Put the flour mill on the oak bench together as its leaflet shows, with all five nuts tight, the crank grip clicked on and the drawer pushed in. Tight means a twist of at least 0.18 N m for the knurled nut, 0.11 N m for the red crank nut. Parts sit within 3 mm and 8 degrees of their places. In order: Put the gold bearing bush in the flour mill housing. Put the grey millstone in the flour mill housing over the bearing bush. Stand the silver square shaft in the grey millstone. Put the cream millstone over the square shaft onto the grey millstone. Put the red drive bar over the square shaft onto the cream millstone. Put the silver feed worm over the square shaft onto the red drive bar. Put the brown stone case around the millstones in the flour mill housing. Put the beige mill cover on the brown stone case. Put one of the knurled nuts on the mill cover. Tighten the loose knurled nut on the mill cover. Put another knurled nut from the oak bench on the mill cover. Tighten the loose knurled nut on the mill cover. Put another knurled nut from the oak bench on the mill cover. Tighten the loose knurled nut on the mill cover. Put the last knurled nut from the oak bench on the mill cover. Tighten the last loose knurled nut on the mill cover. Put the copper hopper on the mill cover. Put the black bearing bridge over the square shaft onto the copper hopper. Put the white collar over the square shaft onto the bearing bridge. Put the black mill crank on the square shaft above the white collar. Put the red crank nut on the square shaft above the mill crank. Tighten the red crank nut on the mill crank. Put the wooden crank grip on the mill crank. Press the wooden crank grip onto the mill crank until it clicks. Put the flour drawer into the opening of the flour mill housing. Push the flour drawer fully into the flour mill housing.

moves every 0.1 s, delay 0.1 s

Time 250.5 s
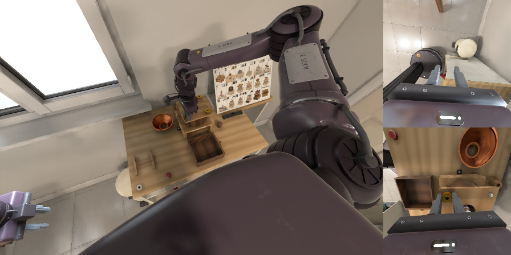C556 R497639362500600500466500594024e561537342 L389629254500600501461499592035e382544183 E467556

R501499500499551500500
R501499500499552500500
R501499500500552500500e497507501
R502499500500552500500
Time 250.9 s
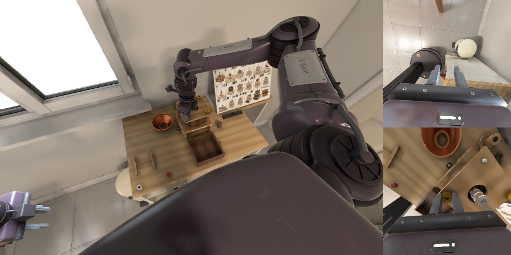C556 R496639362500600500553500585024e563543343 L389629255500600501461499592035e382544183 E467556

R502499501500552500500
R502499501499552500500
R502499501500552500500e497500500
R502500501500552500500e496495501 Le499499502
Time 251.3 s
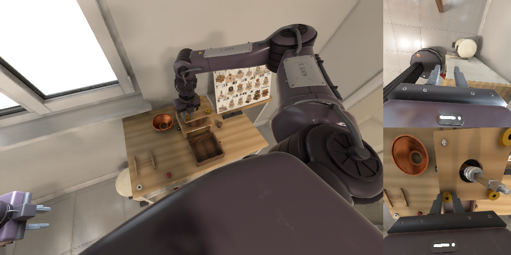C556 R496639362500600499595501531024e564546343 L389630255500600501461499592035e382544183 E467556

R502500501500553500500
R503500501500553499500e497500501
R503500501500552499500e497498501
R503499501500552499500
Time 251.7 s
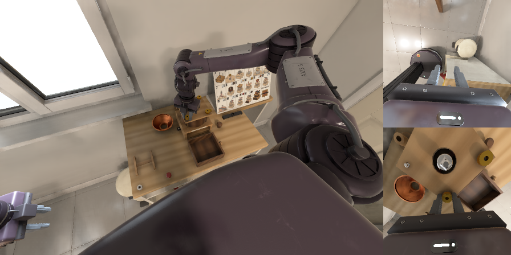C556 R496640362499600500588500452024e563545343 L389630255500600501461499592035e382544183 E467556

R503499501500552499500e498500501
R504499501500552500500e496497500
R504499500500552499500e497500500
R504499500499552499500e497500501 Le500498504
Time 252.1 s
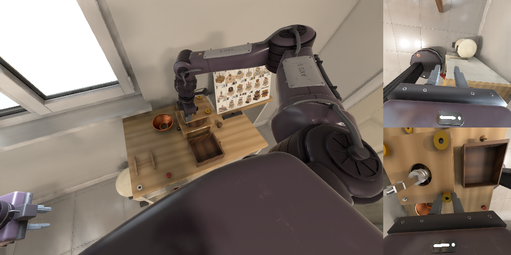C556 R496640362499600500527500404024e564545343 L389630255500600501461499592035e382544183 E467556

R504499500499552499500e497497501
R504500500499552499500e496502501
R504500500499552500500e498501500
R504500499500552500500e497498501 Le499499503
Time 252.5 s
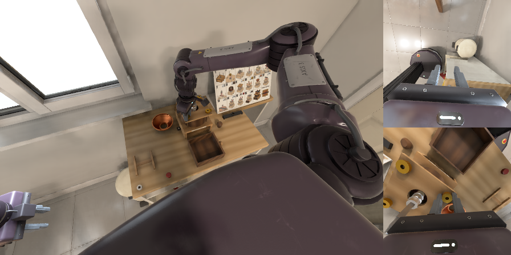C556 R496639362499600500441500419024e564544343 L389629254500600501461499592035e383544183 E467556

R503500499499552499500e496502501
R503500499499549499515 Le499495505
R503499499500533500511
R503499499500513500500
